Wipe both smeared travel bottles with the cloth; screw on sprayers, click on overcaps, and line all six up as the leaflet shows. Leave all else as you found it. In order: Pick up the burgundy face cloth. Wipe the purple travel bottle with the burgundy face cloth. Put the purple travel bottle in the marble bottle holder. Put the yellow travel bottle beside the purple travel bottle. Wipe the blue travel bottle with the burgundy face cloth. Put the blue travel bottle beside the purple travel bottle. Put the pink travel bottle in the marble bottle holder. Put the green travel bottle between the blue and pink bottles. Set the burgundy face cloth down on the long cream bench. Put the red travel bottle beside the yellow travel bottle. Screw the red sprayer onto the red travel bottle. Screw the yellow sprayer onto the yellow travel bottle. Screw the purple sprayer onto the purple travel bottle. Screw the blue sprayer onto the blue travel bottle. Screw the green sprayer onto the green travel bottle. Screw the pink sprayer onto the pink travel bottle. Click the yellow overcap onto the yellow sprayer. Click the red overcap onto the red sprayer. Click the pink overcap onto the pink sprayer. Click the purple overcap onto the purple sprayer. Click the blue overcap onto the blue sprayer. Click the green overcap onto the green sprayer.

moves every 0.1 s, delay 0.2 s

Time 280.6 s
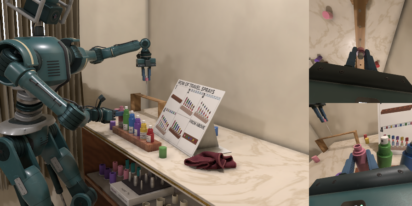C511 R462596679577509564564500423032e423575570 L487565772500600500594500534022e415530767

L536487444499461501500e534475485
L537496441499461501500e533475483
L533499438499461500500e532477481
L527501435499461500500e531481479
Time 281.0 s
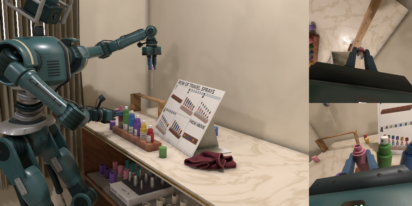C511 R462596679577509564564500423032e423575570 L498551756500600500567500574022e427521763

L513502433498461500500e523487483
L498502432498461500500e516490487
L479502436498461500500e507494494
L465501440498461501500e500496499
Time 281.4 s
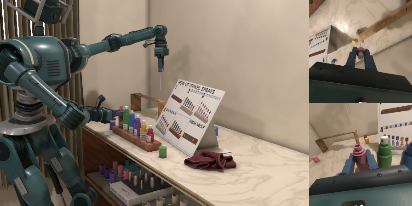C511 R462596679577509564564500423032e423575570 L509551729500600501517499599022e440512755

L454501448498461501500
L447502454499461501500
L442502458499460501500
L441503460498461502500
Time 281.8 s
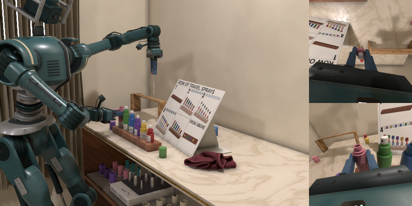C511 R462596679577509564564500423032e423575570 L497551704500600501462500592022e441511753

L441505461498461502500e500492498
L443507462499462501500e504487494
L453511469499468501500
L464515476499474502500
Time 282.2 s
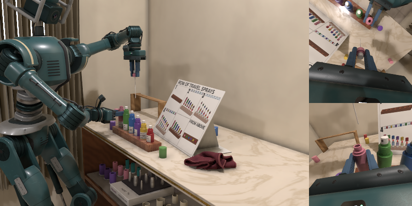C511 R462596679577509564564500423032e423575570 L473553687500600500418500557022e440509754

L481511487499485502500
L493504496
hold
hold
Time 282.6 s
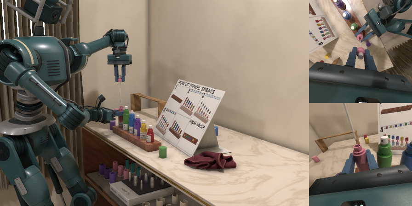C511 R462596679577509564564500423032e423575570 L458557677500600501403500524022e443505750

L503506501501500500500
L505513502502500501500
L504521502502500501500
L502528501502500500500
